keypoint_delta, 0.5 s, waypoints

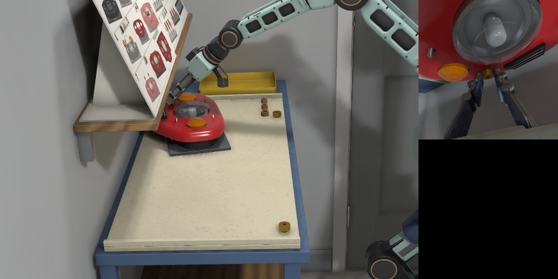R -143 702 1956, -65 71 28, -40 -1 -92, 25. Base. Camera 809, -2 40 92, 100 5 0

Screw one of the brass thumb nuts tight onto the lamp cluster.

R504502488508499513499499507 B500500500
